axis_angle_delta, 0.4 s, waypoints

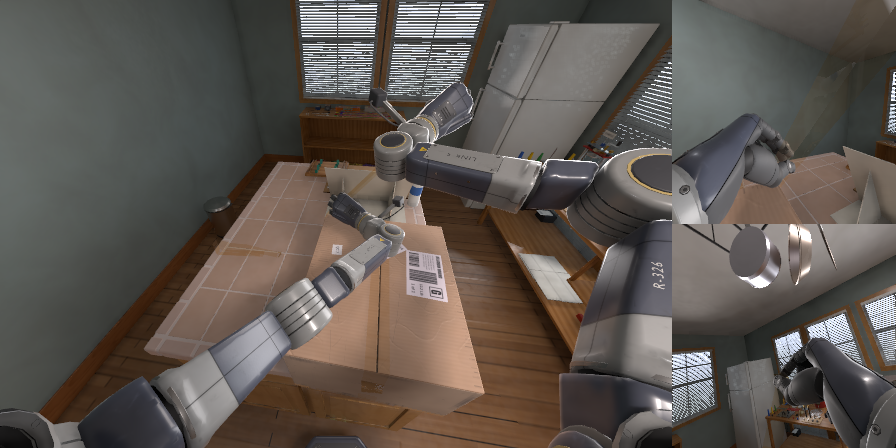R 686 -246 1542, 92 -34 -19, -12 -71 69, 0, tips 21 45 121, 17 54 124, 7 45 62, -10 43 56, -22 42 51. L 735 -18 1233, 87 20 -46, -15 -78 -61, 4, tips 14 -32 124, 21 -50 125, 6 -51 124, -13 -52 121, -27 -49 109. Base. Head 0 41. Camera 121 -1 1671, 75 0 -66, 0 -100 0

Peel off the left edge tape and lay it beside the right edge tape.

right position: 0.6 4.3 -1.7; rotation: 0.87 0.26 -0.41 4.7; thumb: -0.3 3.8 -2.8; index: 1.1 -4.7 -4.0; middle: 0.0 0.0 0.0; ring: 0.0 0.0 0.0; little: 0.1 -0.1 0.1
left position: 0.6 4.8 0.5; rotation: -0.99 0.15 0.03 18.0; gripper: 0.0; thumb: 1.0 -5.4 -3.6; index: -0.2 2.8 -1.7; middle: -0.1 1.4 -0.8; ring: 0.1 0.7 -0.3; little: 0.0 0.0 0.0
base: 0.0 0.0 -0.1
head: 0.0 -0.1
